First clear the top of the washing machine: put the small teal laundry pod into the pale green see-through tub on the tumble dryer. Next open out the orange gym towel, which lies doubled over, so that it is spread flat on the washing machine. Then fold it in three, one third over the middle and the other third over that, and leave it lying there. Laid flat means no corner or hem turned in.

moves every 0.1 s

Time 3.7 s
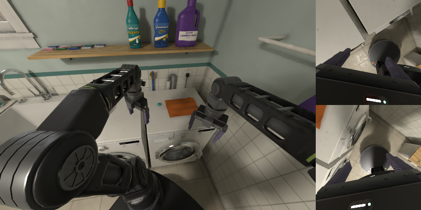C544 R555616319500600500580500440110e568543236 L474618346500600500580500440110e463542262

R500500499 L500499499500500500497
R503503497 L503502508500499500500
R507509494 L507505521501496500493
R511516492500501500500 L511508534502494500500
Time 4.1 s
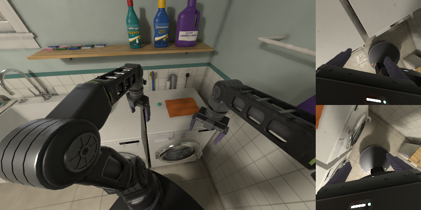C544 R557619318500600500580500440110e568543235 L476619352500600501583500444103e463541267

R514521490 L515510542502493499495
R516524488500501500500 L516511546503493499500
R518526487 L515512547503493499496
R518527486500501500500 L516511547503492499500
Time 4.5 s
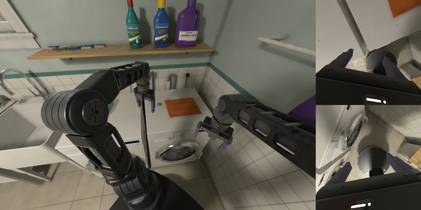C544 R564631313500600500579500439110e571543231 L483625373501600503588501453094e459542288

R517528487 L516511548503492499495
R515529488501501500500 L516511548503493499500
R514530489 L516511547504493499496
R512530490500502500500 L516511547504492499500
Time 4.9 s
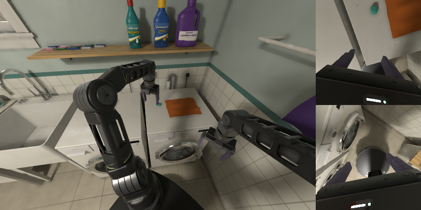C544 R570644308500600500578500438110e573543229 L490630394502600506593501463085e456550309

R510531491 L516511547503492499495
R509533493500501500500 L516511547503492500500
R507533494 L515510547504493500496
R505533494500501500500 L515510547504493499500
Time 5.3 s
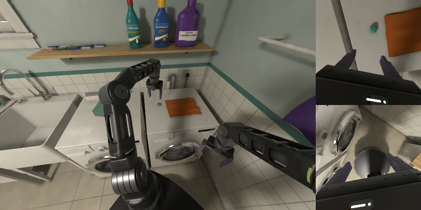C544 R574659305500600500577500436110e575544233 L496635415501600509597501474076e460563329

R504534496 L515511547503492499494
R504534497501501500500 L515516545504492499500
R503534496501502500500 L514523541504491500496e535538527
R503534496 L510532530504491500500e529529518
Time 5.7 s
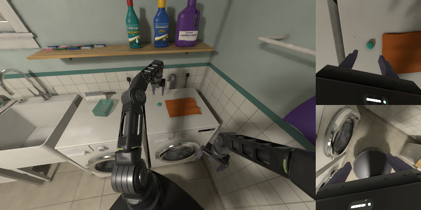C544 R575675304500600500576500435110e575547242 L503645433501599513599500487066e473580343

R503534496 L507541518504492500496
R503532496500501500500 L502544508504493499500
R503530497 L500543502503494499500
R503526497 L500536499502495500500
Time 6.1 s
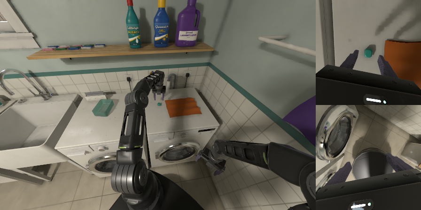C544 R577689303500600499575500434110e576552252 L503664437500599516600500498062e475585346

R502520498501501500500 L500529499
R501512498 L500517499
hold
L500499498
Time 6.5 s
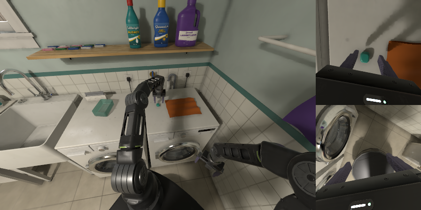C544 R577693303500600500574500433110e576554256 L503671437500599517600500499062e475587347

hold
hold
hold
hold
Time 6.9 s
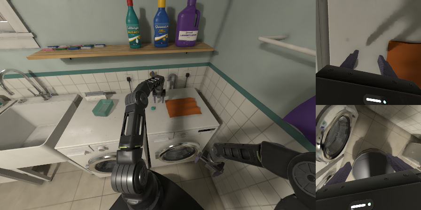C544 R577693303500600500574500433110e576554256 L503670437500599517600500499062e475587347

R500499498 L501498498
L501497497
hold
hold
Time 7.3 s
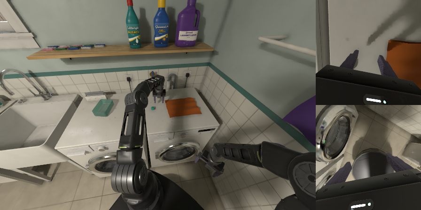C544 R577693303500600500574500433110e576554256 L504670437500599517600500499062e475587347

L498499497
L491498489497497499500
L482497480494494499500
L473495472492491499500
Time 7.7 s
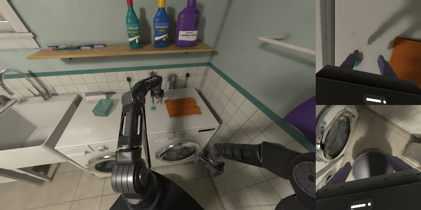C544 R577693303500600500574500433110e576554256 L499670432500599513600500503062e472584345

L470496468490490499500
L476501474491492499500
L486506483494495500500
L494505491
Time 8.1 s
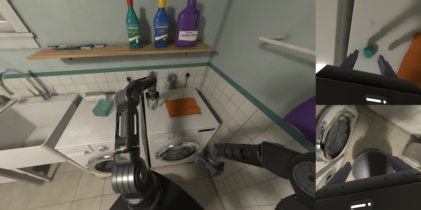C544 R577693303500600500574500433110e576554256 L489671422500600501599500515062e466580343

L499500497499499500500
hold
hold
hold
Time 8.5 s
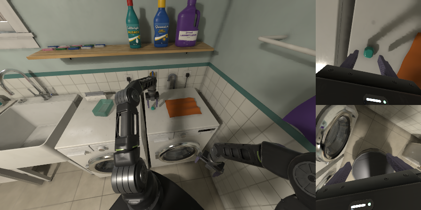C544 R577693303500600500574500433110e576554256 L489671422500600500599500516062e466580343

L501501498
L501503498
L501504498
L501505498
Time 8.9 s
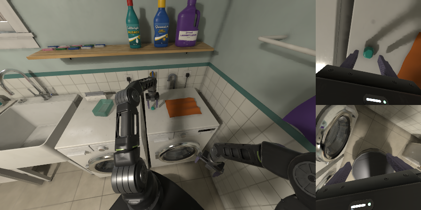C544 R577693303500600500574500433110e576554256 L490673421500600500599500516062e466580343

L500505498
L500504499
L500503499e497504502
L500503499
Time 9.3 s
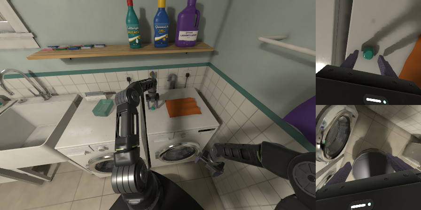C544 R577693303500600500574500433110e576554256 L489675421500600500599500516062e465582344

L500504499
L501504499
L500504499
L500504498
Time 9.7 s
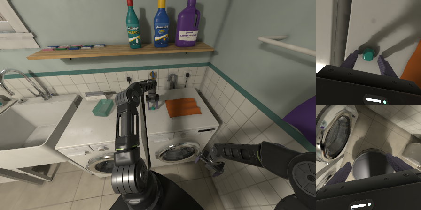C544 R577693303500600500574500433110e576554256 L489678421500600500599500516062e465583344

L500504498
L500504498
L500504499
L500504499
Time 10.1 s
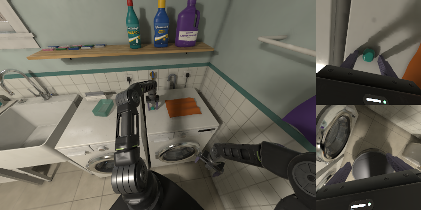C544 R577693303500600500574500433110e576554256 L489679421500600500599500516062e465583345

L500499499
hold
hold
hold
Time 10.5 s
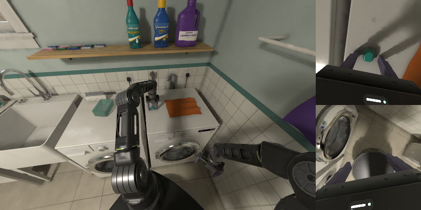C544 R577693303500600500574500433110e576554256 L489679421500600500599500516062e465583345

hold
hold
L500499500500500500494
L500498500500500500482
hold
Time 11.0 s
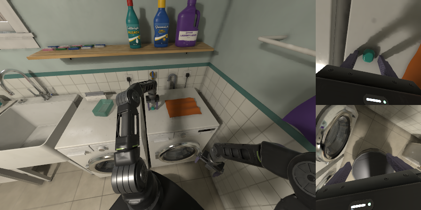C544 R577693303500600500574500433110e576554256 L489679422500600500599500516062e466584345

hold
hold
L501499499
hold
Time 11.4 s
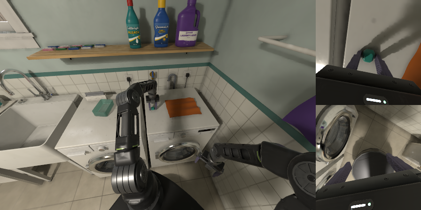C544 R577693303500600500574500433110e576554256 L490679422500600500599500516044e466584345

hold
L500498499501500500477
hold
hold
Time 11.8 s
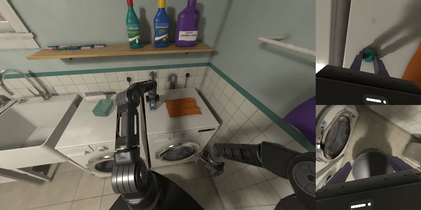C544 R577693303500600500574500433110e576554256 L490679422500600501599500516030e465583345

hold
hold
hold
hold
hold
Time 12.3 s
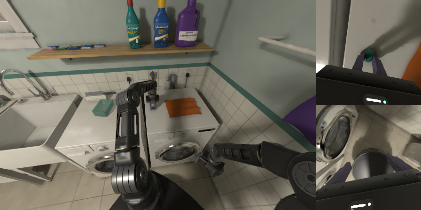C544 R577693303500600500574500433110e576554256 L490679422500600501599500516025e465583345

L500486499501498501500
L500471499502497501500
L499457499503497501500
L494452500504496502500
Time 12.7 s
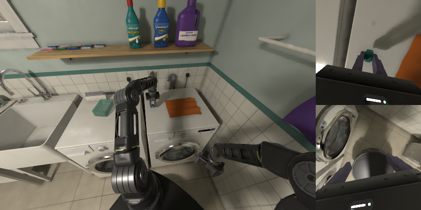C544 R577693303500600500574500433110e576554256 L489668422499600504598500519025e465577341

L482455500505495502500
L469464500505494502500
L457477501504494502500
L451490500504495502500
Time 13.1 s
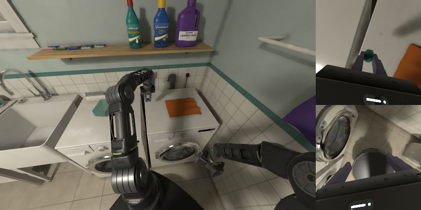C544 R577693303500600500574500433110e576554256 L477653423495599511596502528025e461569335

L448496500504495502500
L447497500504495502500
L447497501504496502500
L448498500505496502500
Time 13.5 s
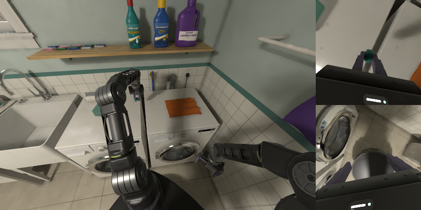C544 R577693303500600500574500433110e576554256 L453652423492598516594502534025e455566330

L448497500505495502500
L447497500505495502500
L448497501504496502500e484504496
L448497501504496502500
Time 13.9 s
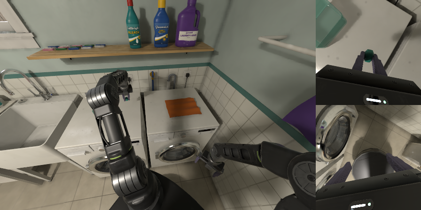C544 R577693303500600500574500433110e576554256 L430651424488597522591502541025e448566327

L447498500505495502500
L447497500505495502500
L448497500505495502500
L448497500504495502500
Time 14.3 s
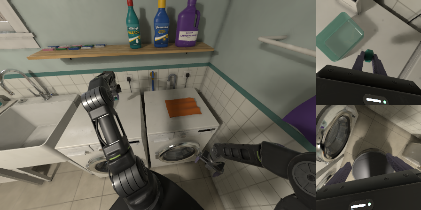C544 R577693303500600500574500433110e576554256 L407651425484595527588502548025e442569327

L447497500504496502500
L447498501505496502500
L448502500505495502500
L453509500505495502500
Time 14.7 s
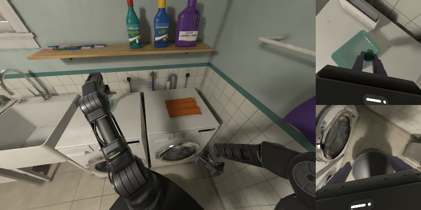C544 R577693303500600500574500433110e576554256 L384651425479593531584501554025e436577329

L467525500504497502500
L483538499
L494539499
L499533499
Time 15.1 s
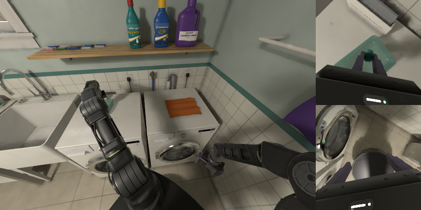C544 R577693303500600500574500433110e577555256 L374665426477591534583500556025e432585331

L501526498
L501520498
L501511498
L501502499
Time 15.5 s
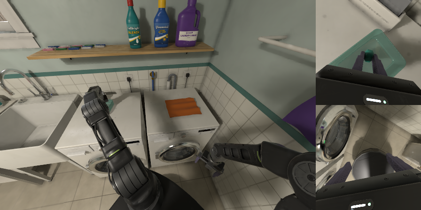C544 R577693303500600500574500433110e577554256 L374675425477591534583500556025e431588332

hold
hold
L500499499500500500521
hold
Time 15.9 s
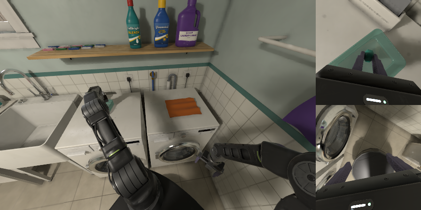C544 R577693303500600500574500433110e577555256 L374675426477591534583500556025e431589332

hold
hold
hold
hold
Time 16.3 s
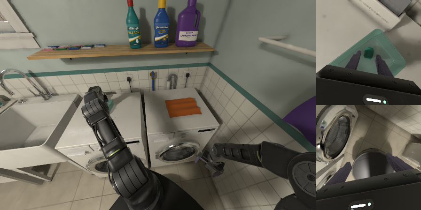C544 R577693303500600500574500433110e577555256 L374675426477591534583500556046e431589332

hold
hold
L501484499
L501468498500500500504
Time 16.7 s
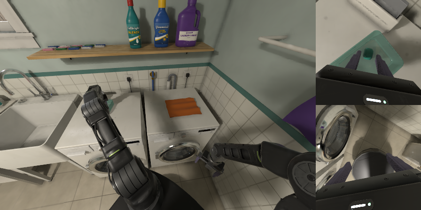C544 R577693303500600500574500433110e577555256 L374670426477591534583500556046e431588332

L500455498
L502450498500500500507
L512451498500501500500
L525458497501502500500e509473487
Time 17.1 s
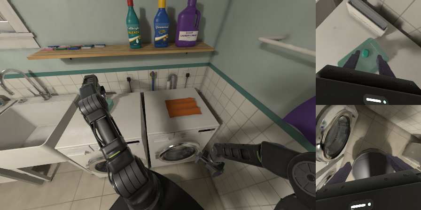C544 R577693303500600500574500433110e577555256 L376652426477591534583500556053e434579329

L539474496502504500500
L549490495503506500505
L554499496504507500500
L554502496504507501500
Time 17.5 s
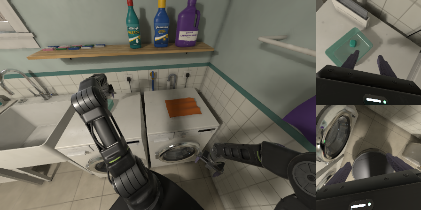C544 R577693303500600500574500433110e576554256 L399646424480589541588498547058e440564320

L555503495504506500500
L555503495503506500505
L554502495503507500500
L554502496503507500500
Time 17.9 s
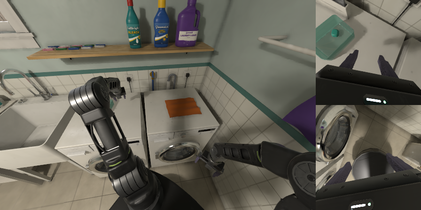C544 R577693303500600500574500433110e576554256 L423648423483586548592497538063e447556314

L553503495503506500500
L554503495504506500505
L555502496504506501500
L555502495503506501500
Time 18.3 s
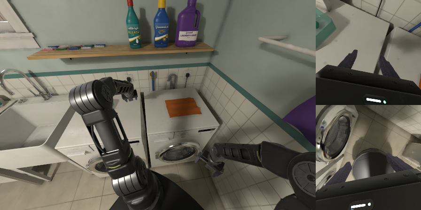C544 R577693303500600500574500433110e576554256 L447649422487583554595496530068e452552311

L554503495503506500500
L554503495504507500504
L555503495504507500500
L555502495504506500503
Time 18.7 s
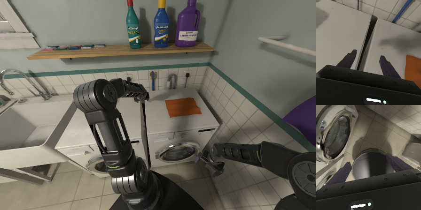C544 R577693303500600500574500433110e576554256 L468651420491581559598495521072e456551311

L554503495503506501500
L554503495503506501500
L554502496504506500500e508505512
L555502495504507500505
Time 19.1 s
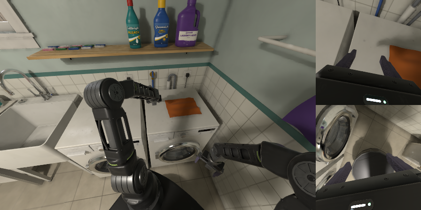C544 R577693303500600500574500433110e576554256 L492653419496577563599496511075e460552315

L554503495504507500500
L555502495504506500500
L554502495504506501500
L554502495504507501505
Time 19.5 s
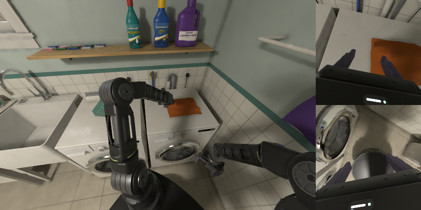C544 R577693303500600500574500433110e576554256 L516654417502574568600496502080e466555321

L554502495504506500500
L554502495504506500500
L555502495504507501500
L555502495504507501504
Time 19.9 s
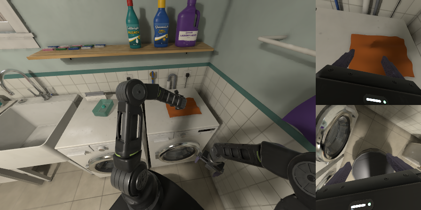C544 R577693303500600500574500433110e576554256 L543656415508570571600498490089e476560328

L554503495504506500500
L554503495504506500503
L553505495504507500500
L550509496504507500500
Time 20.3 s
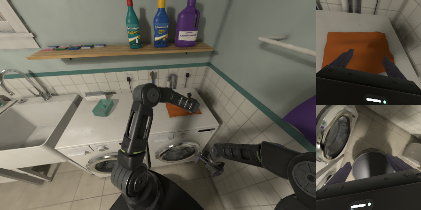C544 R577693303500600500574500433110e576554256 L567659414515566574598499481092e489568333

L539517498
L528524500e523526511
L519525501
L513522501
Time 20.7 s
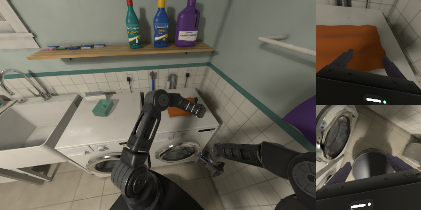C544 R577693303500600500574500433110e576554256 L578669414516565574598500479092e500578337

L507513500
hold
hold
hold
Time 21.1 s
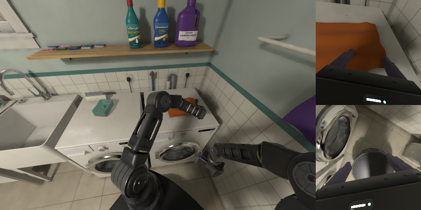C544 R577693303500600500574500433110e576554256 L580671414516565575598499479092e502581338

hold
hold
L499499500
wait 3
L500500499
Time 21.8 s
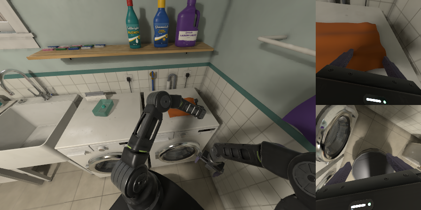C544 R577693303500600500574500433110e576554256 L580671414517565574598499479092e502581338

L499503498501500501500
L499504498
L499504498
L499504499
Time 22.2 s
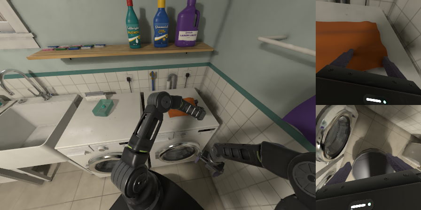C544 R577693303500600500574500433110e576554256 L579673414516564575598500479092e503581338

L499505499
L500504499
L500503500
L500504499
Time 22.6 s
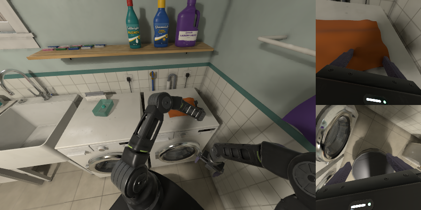C544 R577693303500600500574500433110e576554256 L579675414516564575598500479092e503583339

L499505499
L500499499
hold
hold
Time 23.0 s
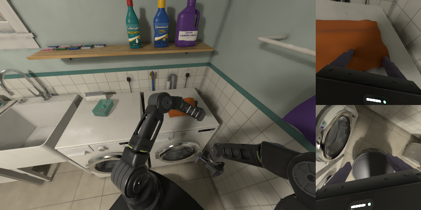C544 R577693303500600500574500433110e576554256 L580675414516564575598500479092e503583339

hold
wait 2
L507501491
L516502483500501500500
L522501478
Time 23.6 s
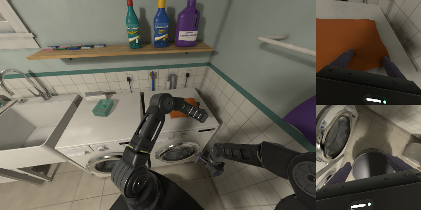C544 R577693303500600500574500433110e576554256 L584675410516564575598500478092e506583338

L524501476499500500503
L524501476499500500503
L525502475
L525501475
